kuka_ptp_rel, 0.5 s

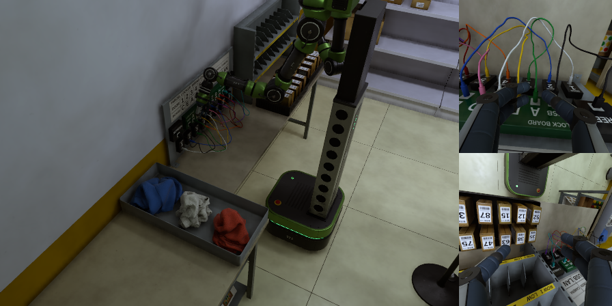R joints 39 -17 142 -1 -108 -138, 301 -322 364, 10 47 -88, -24 87 43, 80, tips 0 -49 146, 12 48 147, -12 48 147. L joints 12 14 88 -36 -86 -103, 567 387 246, 11 -3 -99, 1 100 -3, 18, tips 0 18 146, 12 -17 147, -12 -17 146. Torso joints 811. Base. Camera -375 1806 1490, 35 -65 -67, -88 -48 1

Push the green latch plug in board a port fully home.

L: PTP_REL {A1 -0.64, A2 2.84, A3 -6.63, A4 -0.97, A5 2.54, A6 2.90}
L: GRIP(18.4)
